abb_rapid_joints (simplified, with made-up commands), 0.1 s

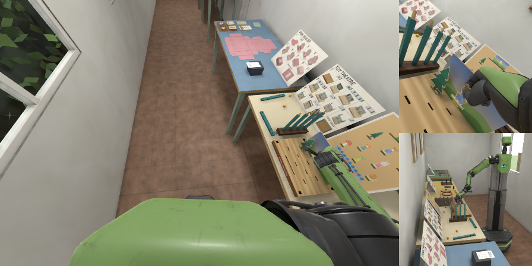R joints -15 54 82 -50 82, 388 -622 939, 10 -23 -97, 50 -83 25, 0, tips 20 59 116, 21 72 127, 4 65 128, -9 33 67. Torso joints 873. Base. Camera 118 2 1612, 51 2 -86, 3 -100 0
MoveAbsJ [-14.9,53.6,82.0,-50.1,81.6], v10, fine, tool0;
g_MoveTo 0.0;
Set_thumb [19.8,59.3,115.7];
Set_index [21.1,72.4,127.4];
Set_middle [3.7,64.8,127.9];
Set_ring [-9.3,32.8,67.2];
Set_torso [873.0];
Set_base [0.0,0.0,0.0];

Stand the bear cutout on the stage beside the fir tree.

MoveAbsJ [-14.5,53.4,81.2,-50.7,82.0], v40, fine, tool0;
Set_thumb [20.0,77.0,102.7];
Set_index [21.0,61.9,125.9];
Set_middle [4.5,54.1,124.5];
Set_ring [-9.2,32.9,67.2];
